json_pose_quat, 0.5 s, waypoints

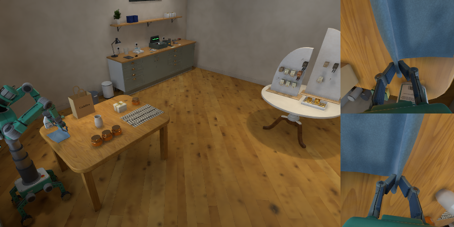R 506 -44 846, 26 4 -96, 95 15 26, 6. L 473 161 845, 26 5 -96, -95 -15 -26, 6. Base. Camera -96 -2318 2291, 62 59 -52, 68 -73 -1
{"right": {"position": [0.506, -0.044, 0.846], "rotation": [0.087, 0.646, 0.752, 0.100], "gripper": 0.006}, "left": {"position": [0.473, 0.161, 0.845], "rotation": [0.104, -0.754, 0.643, -0.084], "gripper": 0.006}, "base": [0.000, 0.000, 0.000]}

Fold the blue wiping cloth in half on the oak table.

{"right": {"position": [0.470, -0.047, 0.845], "rotation": [0.132, 0.637, 0.745, 0.147], "gripper": 0.007}, "left": {"position": [0.440, 0.158, 0.843], "rotation": [0.154, -0.745, 0.636, -0.131], "gripper": 0.008}, "base": [0.000, 0.001, 0.000]}
